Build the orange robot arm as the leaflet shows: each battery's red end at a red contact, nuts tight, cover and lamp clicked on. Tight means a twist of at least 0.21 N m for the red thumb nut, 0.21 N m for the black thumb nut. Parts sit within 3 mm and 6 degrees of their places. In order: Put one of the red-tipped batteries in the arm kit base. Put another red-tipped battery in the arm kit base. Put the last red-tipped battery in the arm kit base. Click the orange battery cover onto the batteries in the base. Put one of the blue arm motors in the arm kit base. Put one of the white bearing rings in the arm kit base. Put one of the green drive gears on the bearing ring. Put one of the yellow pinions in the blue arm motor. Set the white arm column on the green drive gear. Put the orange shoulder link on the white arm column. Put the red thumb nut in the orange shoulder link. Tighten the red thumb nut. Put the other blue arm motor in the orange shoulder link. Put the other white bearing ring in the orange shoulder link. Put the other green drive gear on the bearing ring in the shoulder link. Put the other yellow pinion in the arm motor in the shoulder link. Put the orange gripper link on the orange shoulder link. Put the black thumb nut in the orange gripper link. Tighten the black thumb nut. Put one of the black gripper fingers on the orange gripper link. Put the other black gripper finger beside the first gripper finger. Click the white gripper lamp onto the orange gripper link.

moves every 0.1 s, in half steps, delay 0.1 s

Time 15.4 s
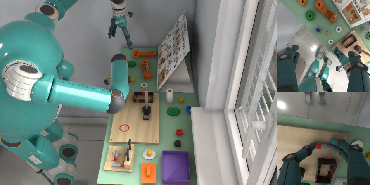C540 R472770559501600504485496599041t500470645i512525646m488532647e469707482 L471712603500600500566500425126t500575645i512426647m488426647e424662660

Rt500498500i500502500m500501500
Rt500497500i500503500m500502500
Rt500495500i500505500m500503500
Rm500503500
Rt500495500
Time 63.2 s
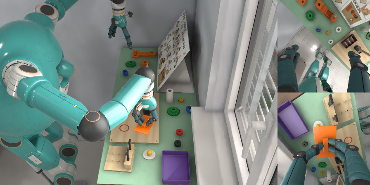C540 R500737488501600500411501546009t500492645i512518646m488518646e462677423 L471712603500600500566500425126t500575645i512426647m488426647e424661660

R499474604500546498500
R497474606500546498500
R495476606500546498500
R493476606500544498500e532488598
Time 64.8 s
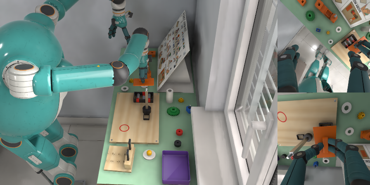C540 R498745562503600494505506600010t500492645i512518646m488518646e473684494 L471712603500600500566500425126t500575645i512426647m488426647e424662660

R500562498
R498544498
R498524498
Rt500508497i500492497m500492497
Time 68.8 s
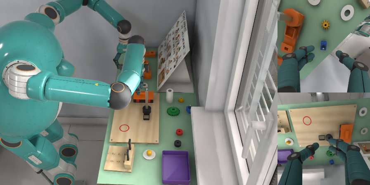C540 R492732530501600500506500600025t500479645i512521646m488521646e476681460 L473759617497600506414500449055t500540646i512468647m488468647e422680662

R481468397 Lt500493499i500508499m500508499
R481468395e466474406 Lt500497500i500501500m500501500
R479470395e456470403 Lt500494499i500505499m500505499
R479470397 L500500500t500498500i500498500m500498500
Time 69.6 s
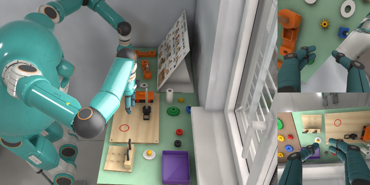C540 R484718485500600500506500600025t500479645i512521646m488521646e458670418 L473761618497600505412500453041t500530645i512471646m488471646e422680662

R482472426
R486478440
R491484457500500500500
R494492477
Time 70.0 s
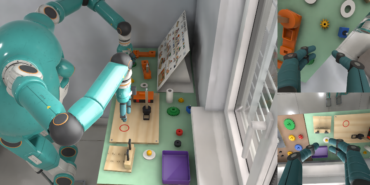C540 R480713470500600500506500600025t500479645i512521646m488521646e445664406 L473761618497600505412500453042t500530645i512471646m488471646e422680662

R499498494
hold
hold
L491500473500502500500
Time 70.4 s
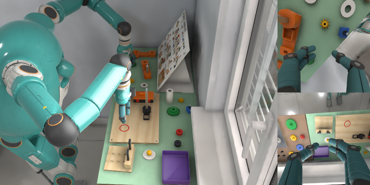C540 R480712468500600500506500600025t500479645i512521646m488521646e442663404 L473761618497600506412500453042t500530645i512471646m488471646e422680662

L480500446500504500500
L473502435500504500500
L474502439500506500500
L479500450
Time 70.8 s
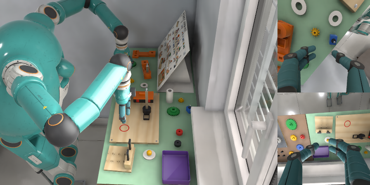C540 R480712468500600500506500600025t500479645i512521646m488521646e442663404 L469761607497600506411500455042t500530645i512471646m488471646e425683660

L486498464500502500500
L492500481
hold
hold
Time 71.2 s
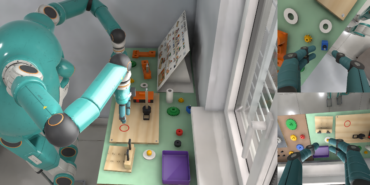C540 R480712468500600500506500600025t500479645i512521646m488521646e442663404 L467761600497600506410500457042t500530645i512471646m488471646e428685658

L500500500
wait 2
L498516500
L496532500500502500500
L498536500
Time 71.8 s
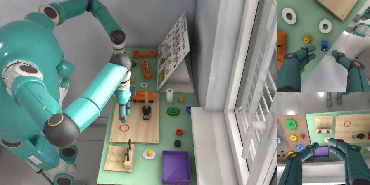C540 R480712468500600500506500600025t500479645i512521646m488521646e442663404 L466763600497600506410500457042t500530645i512471646m488471646e428686658

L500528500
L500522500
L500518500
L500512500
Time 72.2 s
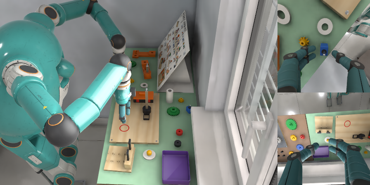C540 R480712468500600500506500600025t500479645i512521646m488521646e442663404 L466769600497600506410500457042t500530645i512471646m488471646e428690657

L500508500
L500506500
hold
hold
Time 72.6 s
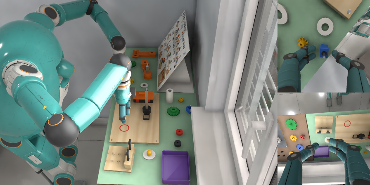C540 R480712468500600500506500600025t500479645i512521646m488521646e442663404 L466771600497600506410500457042t500530645i512471646m488471646e428691656

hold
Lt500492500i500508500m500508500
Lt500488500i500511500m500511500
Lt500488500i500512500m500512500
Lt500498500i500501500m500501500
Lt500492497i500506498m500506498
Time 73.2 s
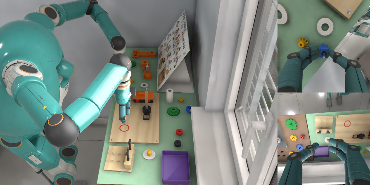C540 R480712468500600500506500600025t500479645i512521646m488521646e442663404 L466771600497600506410500457023t500520645i512480646m488480646e428691656

Lt500482492i500514495m500514495
Lt500472486i500523491m500523491
Lt500473486i500523491m500523491
Li500522491m500522491
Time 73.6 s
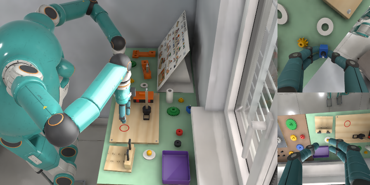C540 R480712468500600500506500600025t500479645i512521646m488521646e442663404 L466771600497600506410500457016t500516644i512483646m488483646e428691656

hold
hold
L500484496
L503468490
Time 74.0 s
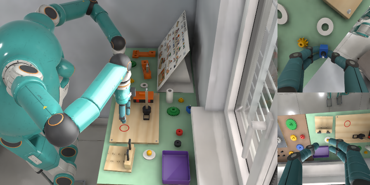C540 R480712468500600500506500600025t500479645i512521646m488521646e442663404 L466770600497600506410500457016t500516644i512483646m488483646e428691656

L515454471502504498500
L525446450502508498500
L532444431502510498500
L535446421504510498500
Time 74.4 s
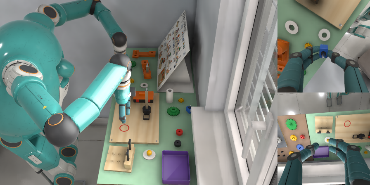C540 R480712468500600500506500600025t500479645i512521646m488521646e442663404 L470760592499600507408502461016t500516644i512483646m488483646e433689654

L537448419506512499500
L537448419504514496500
L539446418504516496500
L541446416505516494500
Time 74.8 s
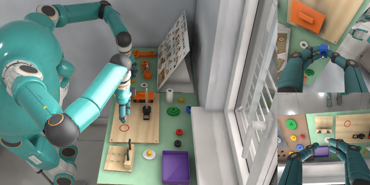C540 R480712468500600500506500600025t500479645i512521646m488521646e442663404 L478748575501599510405505470016t500516644i512483646m488483646e448689640

L539450418505516494500
L535452417505518494500e551468419
L533452417505518494500e547446417
L533450415505516494500e539444414
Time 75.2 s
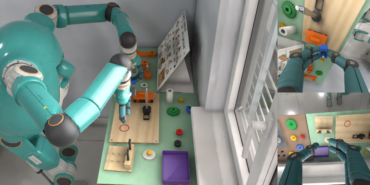C540 R480712468500600500506500600025t500479645i512521646m488521646e442663404 L487737557507599514402509483016t500516644i512483646m488483646e461684623

L537448413505516494500
L539454414503516494500
L539476416503516494500
L537504419503514494500
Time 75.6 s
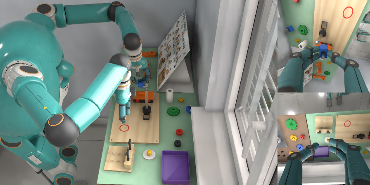C540 R480712468500600500506500600025t500479645i512521646m488521646e442663404 L495727538512598516401513495015t500516644i512483646m488483646e468674603

L524548444503512494500
L513584475501512494500
L502604496500510496500
L500602504
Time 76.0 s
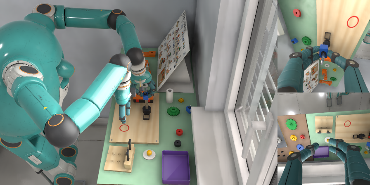C540 R480712468500600500506500600025t500479645i512521646m488521646e442663404 L500740529517597517401516504015t500516644i512483646m488483646e469677590

L498590502500502498500
L500574498
L500556498
L498540500
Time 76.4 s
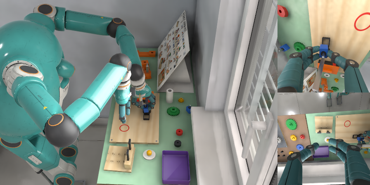C540 R480712468500600500506500600025t500479645i512521646m488521646e442663404 L500758529518597517402517506015t500516644i512483646m488483646e468687589

L500522500
hold
hold
hold
hold
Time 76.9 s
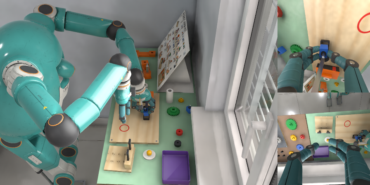C540 R480712468500600500506500600025t500479645i512521646m488521646e442663404 L500762529518597517402517506015t500516644i512483646m488483646e467690588

hold
L500502500
L500506500498500498500
L500510498
L500510500500500500500
L500510498
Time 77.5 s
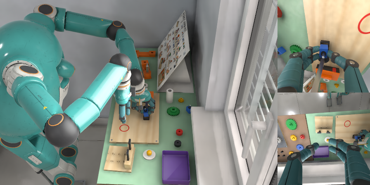C540 R480712468500600500506500600025t500479645i512521646m488521646e442663404 L500763528519597516402518506015t500516644i512483646m488483646e467691589

L496506496
L494504495500500502500
L498504500495500508500
L504506502488500517500
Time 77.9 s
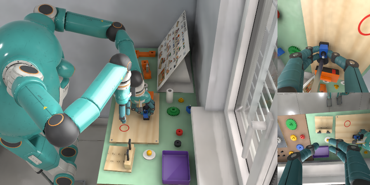C540 R480712468500600500506500600025t500479645i512521646m488521646e442663404 L500765528518597516402517506015t500516644i512483646m488483646e467692588

L506508505486500521500t500475487i500522490m500522490
L506512505488500519500
L504514502
L502514500498500504500
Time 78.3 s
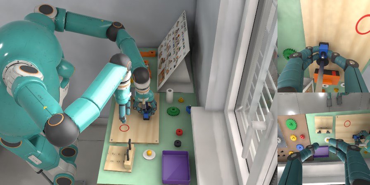C540 R480712468500600500506500600025t500479645i512521646m488521646e442663404 L501765529506600508400506505015t500516644i512483646m488483646e466693591

hold
hold
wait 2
Lt500483492i500518493m500518493
Lt500496502i500501502m500501502
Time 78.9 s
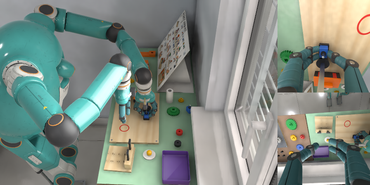C540 R480712468500600500506500600025t500479645i512521646m488521646e442663404 L501767529504600507400504505015t500516644i512483646m488483646e466694590

Lt500525508i500472506m500472506
Lt500542506i500454504m500454504
Lt500547501i500457500m500457500
Lt500536495i500472496m500472496
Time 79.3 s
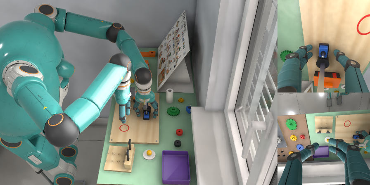C540 R480712468500600500506500600025t500479645i512521646m488521646e442663404 L501767529504600507400504505076t500545652i512452652m488452652e466694590

Lt500521495i500481495m500481495
Lt500512496
Lt500507498
L500484500t500494499i500507499m500507499
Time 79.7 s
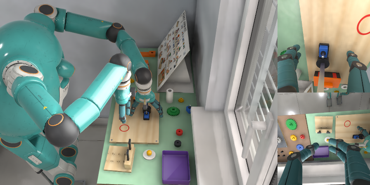C540 R480712468500600500506500600025t500479645i512521646m488521646e442663404 L501767529504600507400504505126t500574647i512428647m488428647e466694590

L498452500t500488499i500511499m500511499
L498420500t500489499i500510499m500510499
L498402500t500491498i500510499m500510499
L500396500t500493500i500512500m500512500e507452509
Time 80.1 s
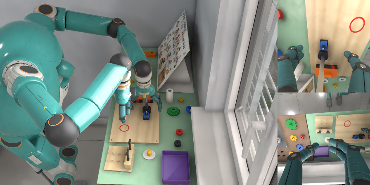C540 R480712468500600500506500600025t500479645i512521646m488521646e442663404 L501755529505600507400504505107t500563646i512439647m488439647e467689592

L500398502t500493500i500512500m500512500
L500398504500498502500t500494500i500513499m500513499
L500396504t500493500i500512495m500512495
L492422521498498502500t500493500i500513490m500513490
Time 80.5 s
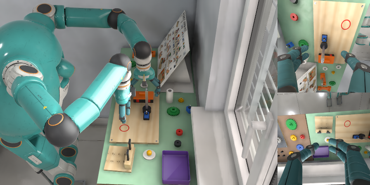C540 R480712468500600500506500600025t500479645i512521646m488521646e442663404 L500732529504600506400504504084t500555646i512454646m488454646e469678594

L476468552498498502500t500492500i500513486m500513486
L466516573498498502500t500491496i500507491m500507491
L466548577498496502500t500490493i500503494m500503494
L466564575498496504500t500490489i500501497m500501497
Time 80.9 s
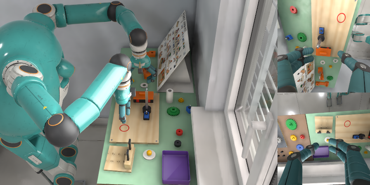C540 R480712468500600500506500600025t500479645i512521646m488521646e442663404 L495728541504600504400504502059t500544644i512468633m488468633e467674605

L466568573t500489488i500499500m500499500
L466570577498498502500t500489496i500503498m500503498
L464568577498496502500t500502502i500501500m500501500
L464568577498496504500t500501498m500501499
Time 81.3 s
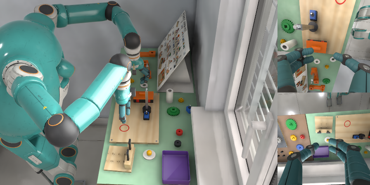C540 R480712468500600500506500600025t500479645i512521646m488521646e442663404 L487743557502600503400502500044t500531633i512469631m488469631e461682623

L466566575t500499497i500501500m500501500
L468566575498498502500t500492496i500506498m500506498
L468566571t500500499i500499500m500499500
L471562567498498502500t500501498i500498500m500498500
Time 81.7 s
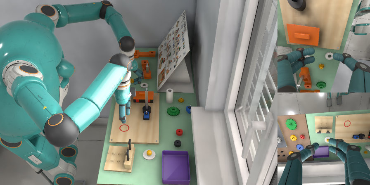C540 R480712468500600500506500600025t500479645i512521646m488521646e442663404 L480757573501600501400501498040t500529631i512472630m488472630e450688638

L476554558m500497501
L479542544
L482532532500498500500
L490518521
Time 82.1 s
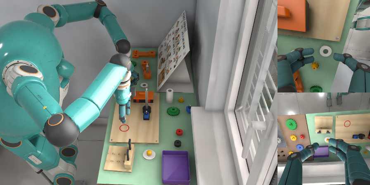C540 R480712468500600500506500600025t500479645i512521646m488521646e442663404 L474768584500600500400500497045t500532629i512470630m488470630e441691647

L495508510
hold
hold
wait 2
L502514500
